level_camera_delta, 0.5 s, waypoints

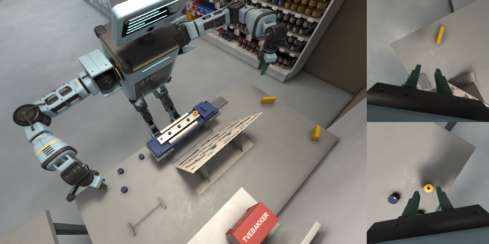R -472 836 200, 0 100 0, -98 0 22, 42. L 393 640 761, 1 100 0, 5 0 -100, 36. Base. Camera 887, -6 83 56, 100 7 0

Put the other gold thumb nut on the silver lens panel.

R499535503 B500500500
